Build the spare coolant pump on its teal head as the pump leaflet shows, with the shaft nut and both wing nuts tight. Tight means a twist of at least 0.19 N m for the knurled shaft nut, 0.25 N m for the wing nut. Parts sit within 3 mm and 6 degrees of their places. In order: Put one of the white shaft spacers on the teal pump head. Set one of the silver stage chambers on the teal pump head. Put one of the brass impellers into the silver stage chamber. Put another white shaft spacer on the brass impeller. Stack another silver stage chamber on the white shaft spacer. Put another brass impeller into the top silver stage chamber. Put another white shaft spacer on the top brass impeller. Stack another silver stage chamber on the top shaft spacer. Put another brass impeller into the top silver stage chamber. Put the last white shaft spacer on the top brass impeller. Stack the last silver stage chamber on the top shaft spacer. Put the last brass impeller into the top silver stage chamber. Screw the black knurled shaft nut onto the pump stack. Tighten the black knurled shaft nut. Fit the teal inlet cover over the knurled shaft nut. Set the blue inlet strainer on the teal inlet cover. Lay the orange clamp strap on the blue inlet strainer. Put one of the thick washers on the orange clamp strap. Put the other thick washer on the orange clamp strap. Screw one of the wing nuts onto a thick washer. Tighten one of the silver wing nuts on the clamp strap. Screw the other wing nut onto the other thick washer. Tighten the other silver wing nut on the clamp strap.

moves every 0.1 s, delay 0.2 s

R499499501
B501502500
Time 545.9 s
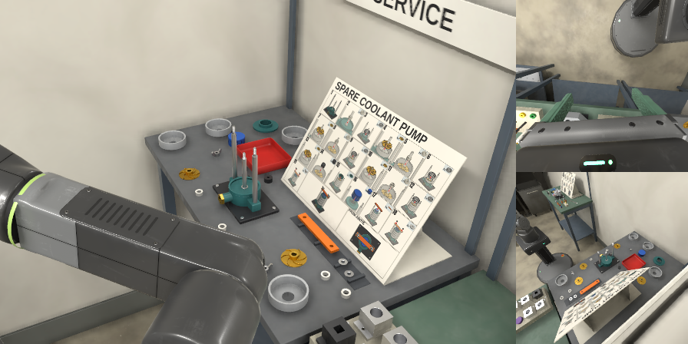C533 R492638320500600500439500579110e414553363

B505506498
B510513497
B515519495
B520525494
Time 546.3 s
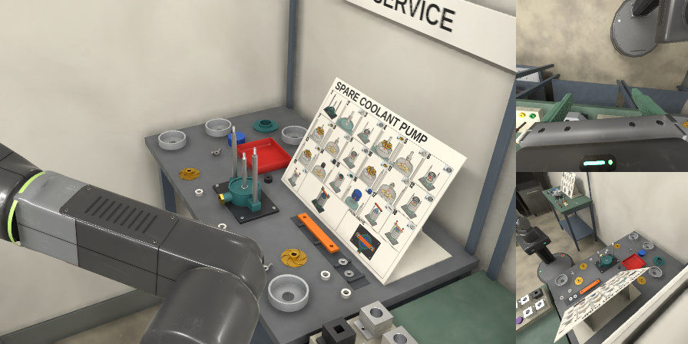C533 R492638323500600500439500579110e414553366

B524531492
B528536491
B532541489
R500500501 B536545488
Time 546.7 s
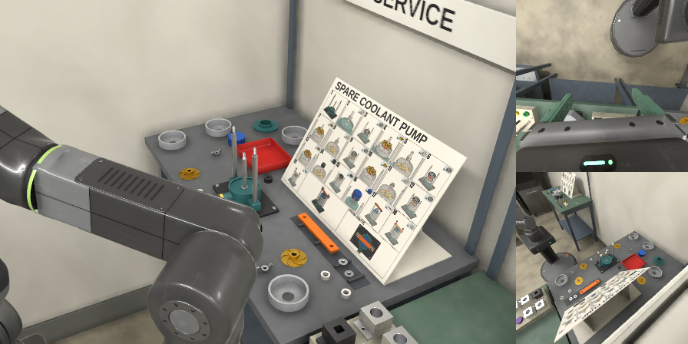C533 R491638337500600500441500581110e414553382

B539548488
B541551487
B542553486
B543555486
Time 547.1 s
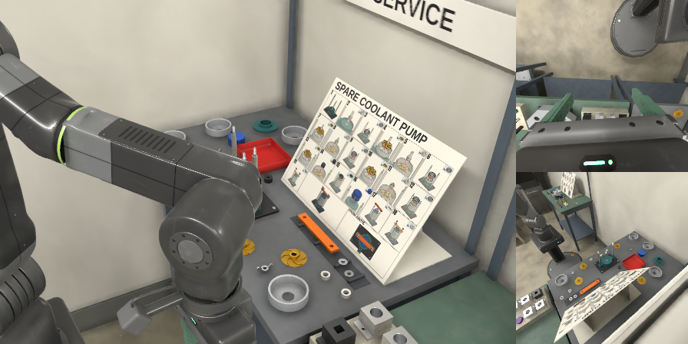C533 R491638359500600500444500583110e416553407

B544555486
B545555486
B544555486
B543554486
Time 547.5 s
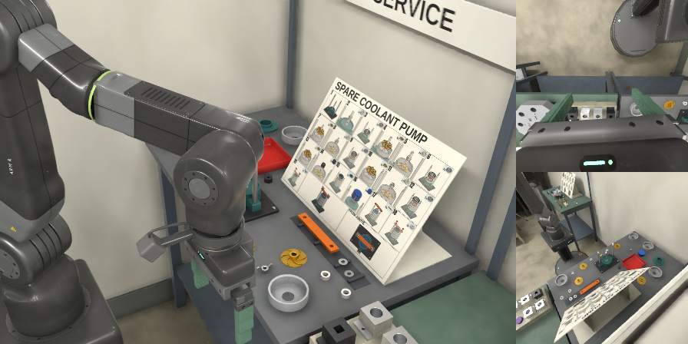C533 R491638385500600500448500585110e419553436

B541551487
B539548488
B536545488
B532541489
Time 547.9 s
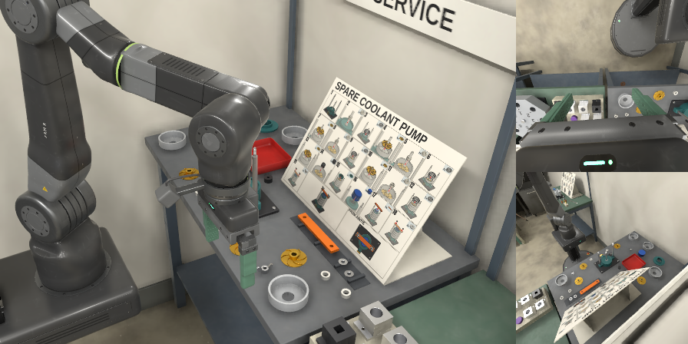C533 R493638410500600500451500587110e422553463

B528537491
B525531492
B521525493
B515520495
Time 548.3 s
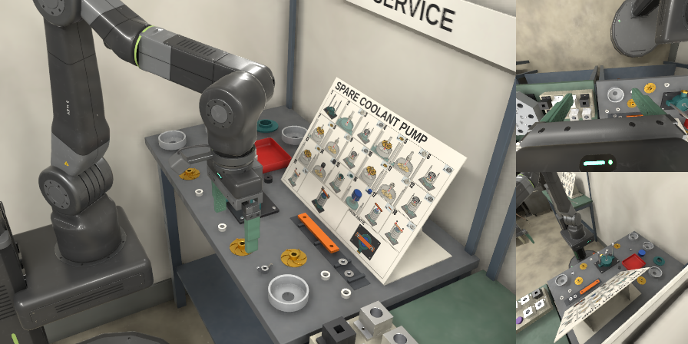C533 R495638427500600500454500589110e426553482

B510514497
B505507498
hold
hold
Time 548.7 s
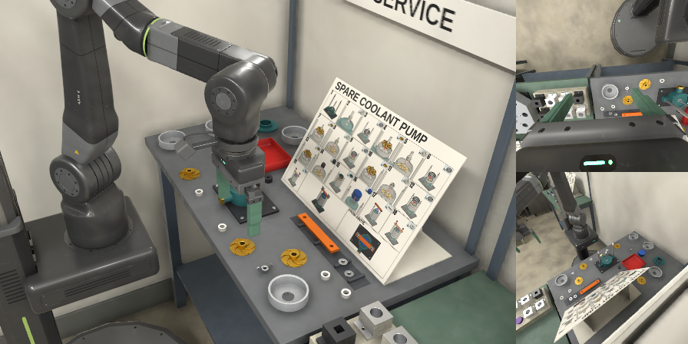C533 R495638434500600500455500589110e427553490

hold
hold
hold
R504504505500500500460
R509510509500500500460
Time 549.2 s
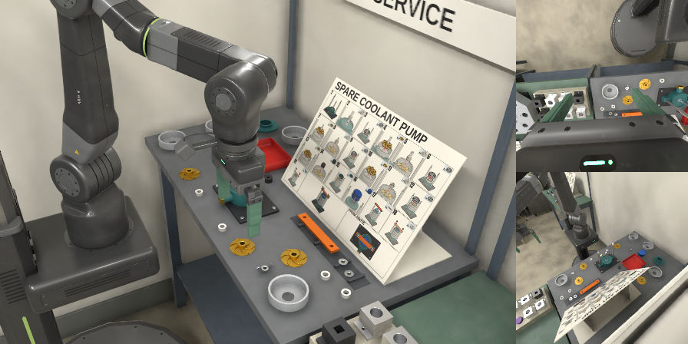C533 R495638433500600500455500589110e427553490

R518519515499500502460
R526526520497500504500
R530532524496500506460
R530533526496500508470
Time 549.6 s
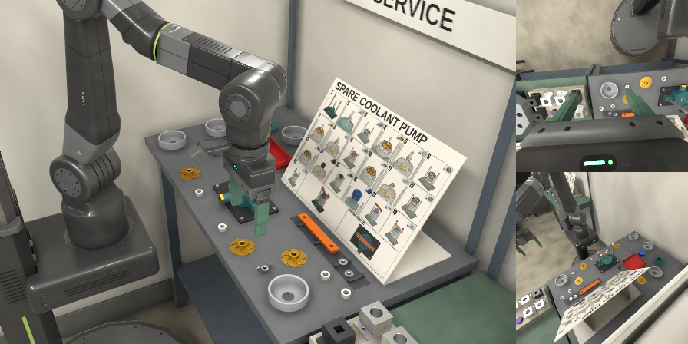C533 R503646439496600498455500589070e434555489

R529534525496500509500
R529534523495500508500
R528535524495500508500
R528535525496500508500
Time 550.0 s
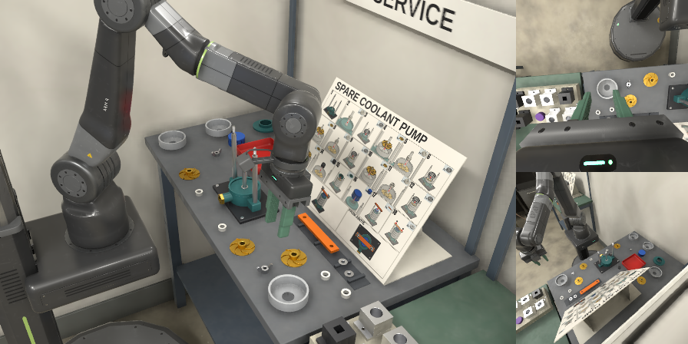C533 R516661449484598492455500589040e452561490

R527536526496500509500
R527536526495500508500
R527537525495500508500
R527538523496500508500
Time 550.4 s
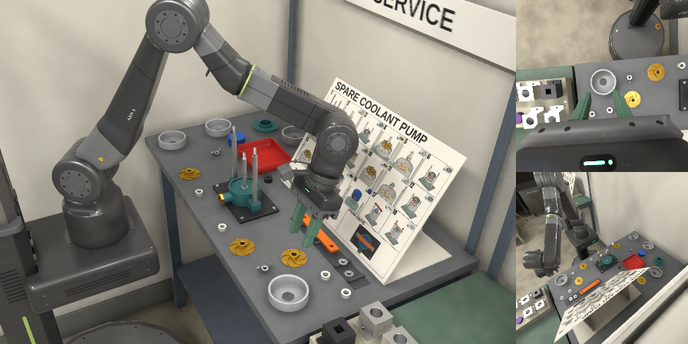C533 R529677460470594485455500589040e472573494

R524540521496500508500
R521539518497500506500
R515534514498500504500
R509527509
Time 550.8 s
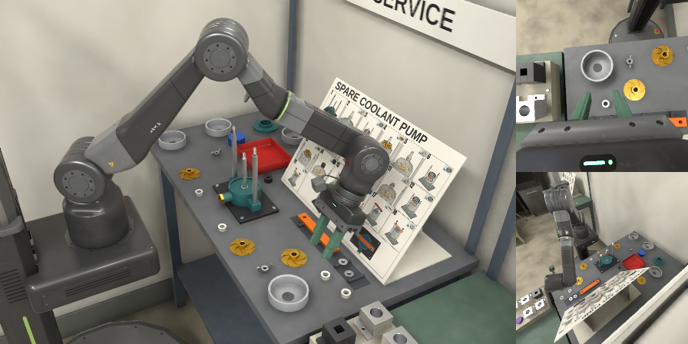C533 R540694469459589480455500589040e490590499

R503517504
R500509502
R499504501
hold
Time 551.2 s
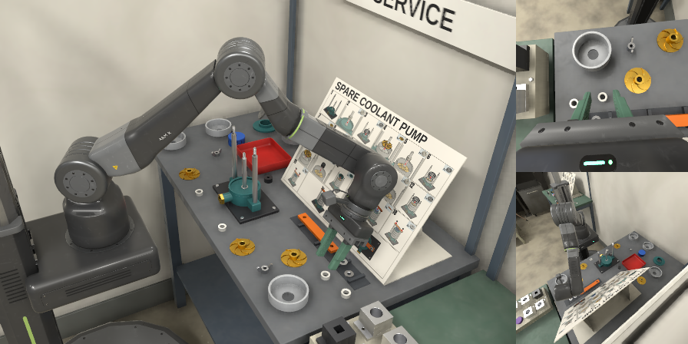C533 R543703471458588479455500589040e495597501

R499500500
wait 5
R498498501
hold
hold
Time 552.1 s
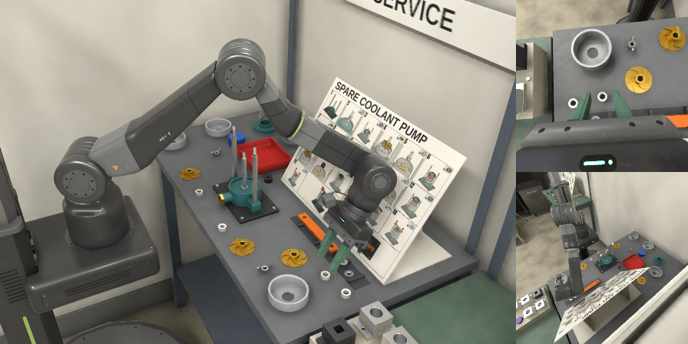C533 R543704471458588479455500589040e495597501

hold
R498504500
R498510500
R498515499
R498517499
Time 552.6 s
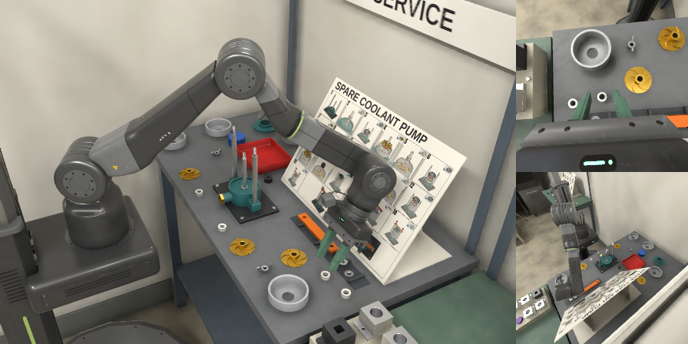C533 R543705471458588479455500589040e496598501

R498514499
R499511500
R499507500
R499504501
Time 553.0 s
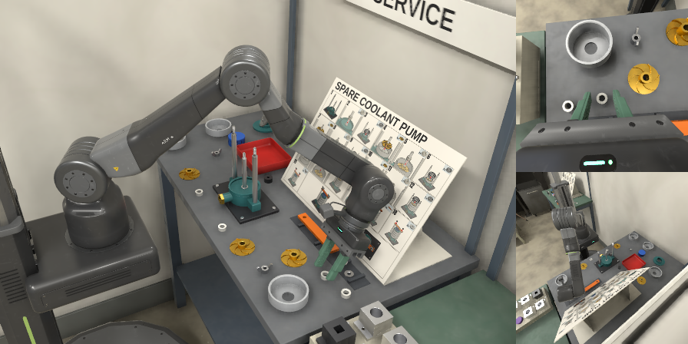C533 R543712471458588479455500589040e498601500

hold
hold
hold
R499499500500500500460
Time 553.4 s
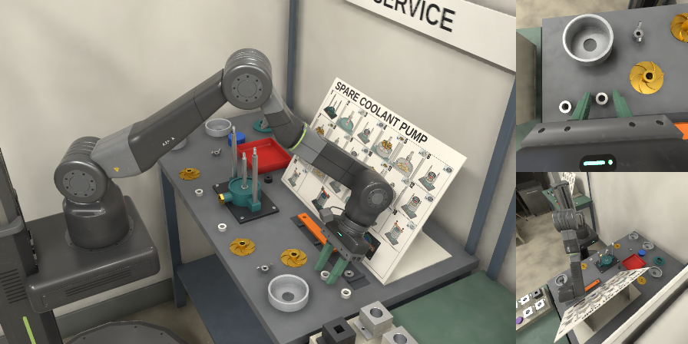C533 R543714471458588479455500589040e499602500

hold
hold
hold
hold
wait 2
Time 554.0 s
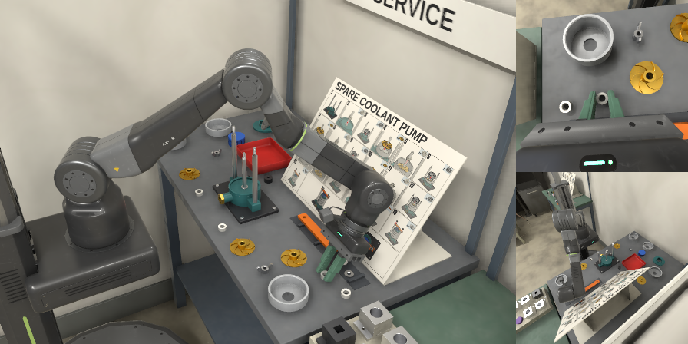C533 R543714471458588479455500589021e499602500

hold
R498496501
R498489502
R493480508
R485471519
R477467528
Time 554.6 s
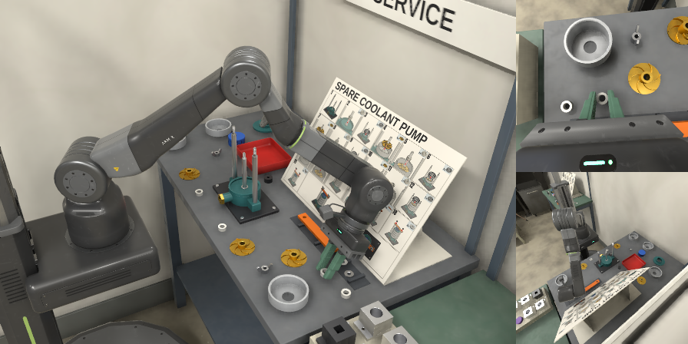C533 R542709472458588479455500589021e496599501

R473467532
R470470533
R467472532
R464473531
